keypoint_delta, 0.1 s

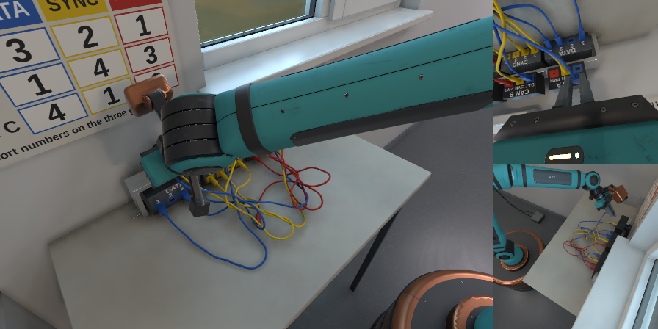R -160 346 379, -44 73 53, -77 0 -64, 14. Camera 506, -2 66 75, 100 3 0

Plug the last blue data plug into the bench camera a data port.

R499500500490500491511500509
